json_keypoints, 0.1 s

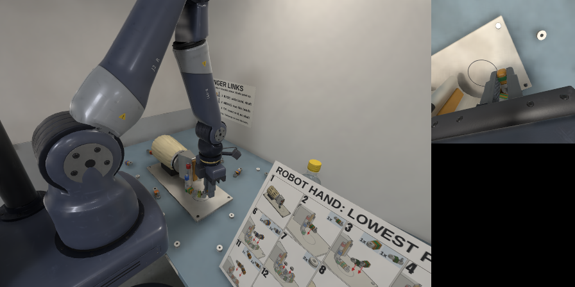R 366 16 59, 0 1 -100, -18 -98 -1, 15. Base. Camera 37 -369 500, 60 66 -46, 75 -66 3
{"arm": {"points": [366.3, 15.0, 179.0, 369.0, 32.8, 59.1, 362.9, -1.4, 58.9]}, "base": [0.0, 0.0, 0.000]}

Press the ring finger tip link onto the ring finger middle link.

{"arm": {"points": [366.4, 15.4, 178.6, 370.4, 40.6, 58.7, 361.7, -8.5, 58.5]}, "base": [0.0, 0.1, 0.000]}
